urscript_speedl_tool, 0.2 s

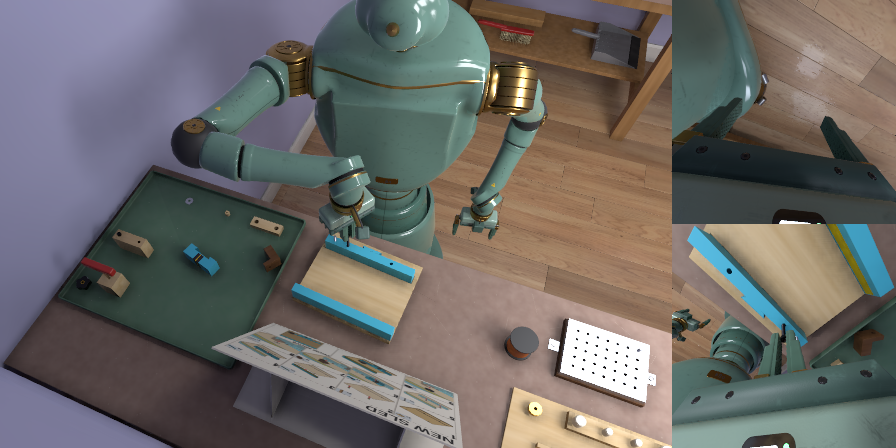R -3 943 565, 0 100 0, -83 0 -55, 8. L 422 1455 866, 0 100 0, 99 0 -17, 110. Base. Camera 1871, -3 85 53, 100 3 0

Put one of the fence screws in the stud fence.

speedl(in_tool([0.003, 0.000, 0.016, 0.00, 0.00, 0.00]), a=5) # right
rq_move(255) # right
speedl(in_tool([0.000, 0.000, 0.000, 0.00, 0.00, 0.00]), a=5) # left
rq_move(0) # left
set_base([0.000, 0.000, 0.00])
